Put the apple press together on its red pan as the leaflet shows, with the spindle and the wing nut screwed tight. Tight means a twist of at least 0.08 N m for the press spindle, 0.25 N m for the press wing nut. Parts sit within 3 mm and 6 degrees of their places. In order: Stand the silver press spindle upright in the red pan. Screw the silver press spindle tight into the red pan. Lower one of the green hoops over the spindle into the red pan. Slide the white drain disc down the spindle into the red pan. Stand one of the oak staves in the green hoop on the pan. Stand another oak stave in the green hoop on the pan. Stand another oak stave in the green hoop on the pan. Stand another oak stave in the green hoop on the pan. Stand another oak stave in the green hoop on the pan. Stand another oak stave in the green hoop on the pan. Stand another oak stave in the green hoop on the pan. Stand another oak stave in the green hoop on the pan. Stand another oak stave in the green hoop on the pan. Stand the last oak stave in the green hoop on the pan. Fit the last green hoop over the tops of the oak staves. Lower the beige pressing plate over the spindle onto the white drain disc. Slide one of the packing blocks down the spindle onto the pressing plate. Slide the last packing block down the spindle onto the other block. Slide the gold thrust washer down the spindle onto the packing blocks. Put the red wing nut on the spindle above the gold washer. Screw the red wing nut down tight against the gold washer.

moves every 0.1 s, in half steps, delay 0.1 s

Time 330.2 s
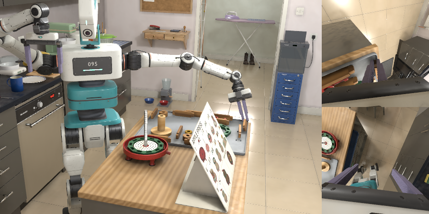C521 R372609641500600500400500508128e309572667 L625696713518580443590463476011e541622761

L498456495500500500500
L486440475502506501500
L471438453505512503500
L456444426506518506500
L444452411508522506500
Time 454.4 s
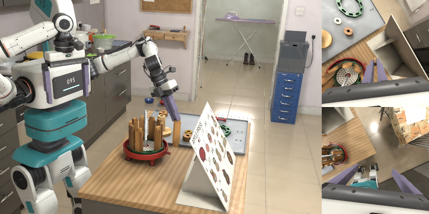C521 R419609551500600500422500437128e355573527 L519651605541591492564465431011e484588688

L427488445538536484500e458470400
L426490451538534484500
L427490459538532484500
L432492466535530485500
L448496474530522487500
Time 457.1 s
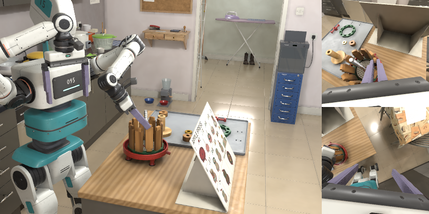C521 R419609551500600500422500437128e355573527 L490657599560578514523500403011e471581658

L500510500
L500510500
L500508500
L500508500
L500510500
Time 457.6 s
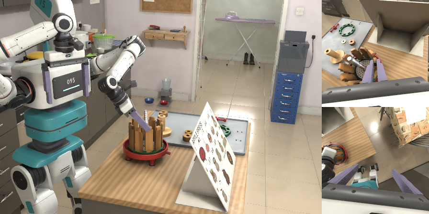C521 R419609551500600500422500437128e355573527 L490660600560579514523500403011e471582657

L500510500
L500510500
hold
L500506500
hold
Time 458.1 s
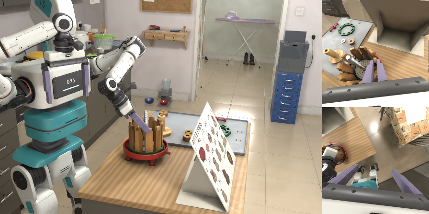C521 R419609551500600500422500437128e355573527 L489661599561578514523500403011e471583657

hold
L500500500500500500500
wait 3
L500500500500500500514
L500500500500500500507
hold
hold
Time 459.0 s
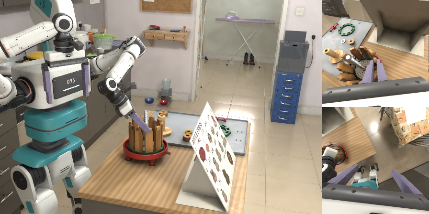C521 R419609551500600500422500437128e355573527 L489661599561578514523500403011e471583657

L500498500
L498484499
L497464501497498501500
L506442514492494502500
L519426533486490506500
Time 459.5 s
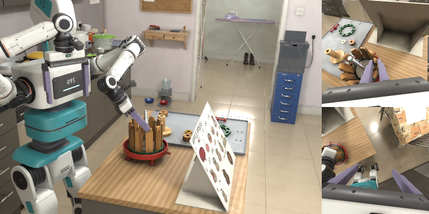C521 R419609551500600500422500437128e355573527 L489658599561578514523499403018e471581658

L539428555479482509500
L555440570473476513500
L566454581469472515500
L570464585468470517517
L571478588468468517500e514522626
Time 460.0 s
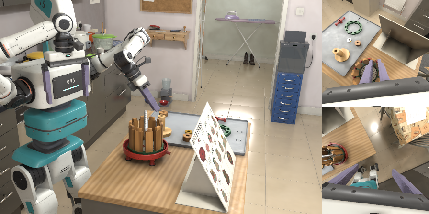C521 R419609551500600500422500437128e355573527 L500641615551586506541482411018e477576685

L571490588468466517500
L573502589469464520500
L574512587471464521500
L574522587473464522500
L573528584475466521500
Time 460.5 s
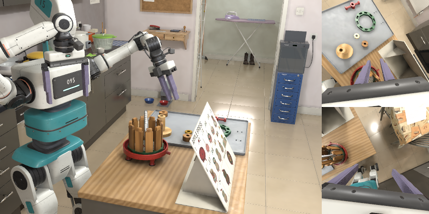C521 R419609551500600500422500437128e355573527 L520639639535593492570468437035e479587717

L572536582477466522500e491540554
L571546579479466523500
L569558575481468524500
L565568569483470523500
L562576563485472519500
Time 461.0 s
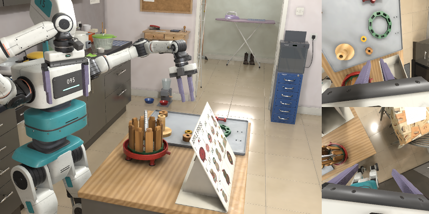C521 R419609551500600500422500437128e355573527 L541652663517596478593478473035e478601731

L556584560486474517500
L552590555489476517500
L549594549491478518500
L544592542491482516500
L537586536493484512500
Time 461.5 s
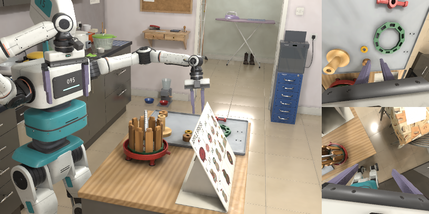C521 R419609551500600500422500437128e355573527 L554673677506595470600492495035e481609728

L528568529495488509500
L519548519497490505500
L511524508
L504508502
hold
